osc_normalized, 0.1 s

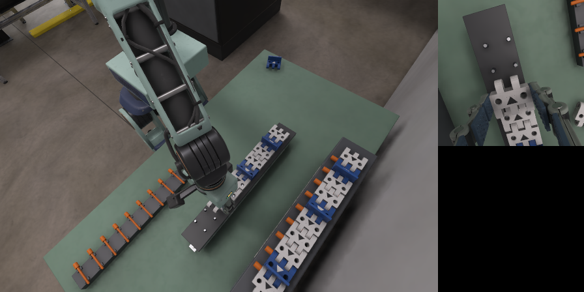R 457 -189 113, 0 0 -100, -100 -1 0, 55. Base. Camera 598 -273 708, -36 30 -88, 74 66 -8

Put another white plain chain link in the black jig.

[0.004, 0.003, -0.010, 0.000, 0.000, 0.000, 0.36, 0.000, 0.000, 0.000]
